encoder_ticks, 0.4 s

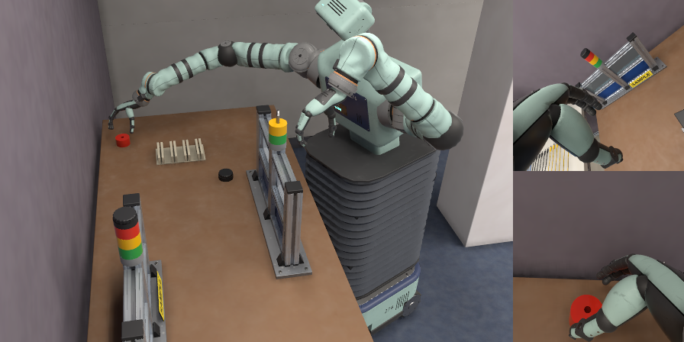R joints 56 79 -52 59 83 -37 79, 654 -595 63, 41 28 -87, 57 -82 0, 71, tips 12 -2 104, 17 81 105, 3 81 105. L joints 114 80 -49 82 130 -123 63, 557 330 464, 1 6 -100, -99 14 0, 59, tips 10 -4 104, 18 -76 105, 4 -75 105. Torso joints 148. Base. Camera 1294 1134 1142, -47 -66 -58, -81 58 0
2684,2947,1457,2721,2990,1630,2944,71,12,-2,104,17,81,105,3,81,105,3347,2961,1493,2984,3529,643,2770,59,10,-4,104,18,-76,105,4,-75,105,148,0,0,2048

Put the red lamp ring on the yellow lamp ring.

2669,2917,1452,2696,2960,1660,2950,70,12,-2,104,17,81,105,3,81,105,3347,2961,1493,2984,3529,643,2770,59,10,-3,104,18,-75,106,4,-75,105,148,0,0,2048
